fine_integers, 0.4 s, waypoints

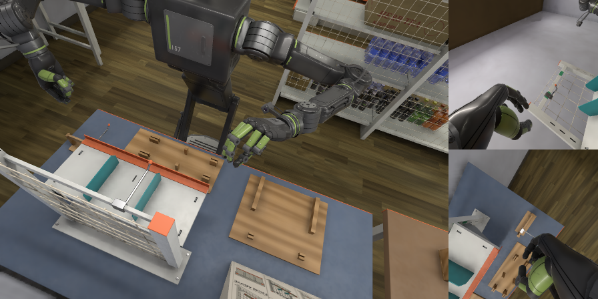R 396 -246 1080, 12 86 -50, 1 -50 -87, 5, tips 17 32 106, 18 62 108, 7 44 74, -10 40 66, -21 39 59. L 458 282 1199, 83 -30 -48, -27 53 -80, 22, tips 15 -28 124, 24 -65 126, 6 -65 125, -10 -40 66, -21 -39 59. Base. Camera 734 313 1632, -55 -11 -83, -36 93 11
39623,-24626,108043,-20913,598,-1361,541,1696,3224,10604,1826,6170,10832,665,4360,7356,-978,3989,6610,-2116,3887,5932,45780,28210,119944,-8591,20250,-8889,2153,1465,-2849,12437,2373,-6503,12560,615,-6501,12492,-956,-4003,6557,-2142,-3880,5947,0,0,0

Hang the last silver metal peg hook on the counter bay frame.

37543,-27571,100043,-20947,600,-1343,635,1697,3217,10605,1794,6234,10849,664,4365,7371,-987,4012,6561,-2103,3950,5853,45835,28218,119920,-8594,20246,-8888,2166,1461,-2810,12438,2361,-6521,12546,616,-6531,12491,-958,-4018,6511,-2125,-3879,5952,-2,1,1
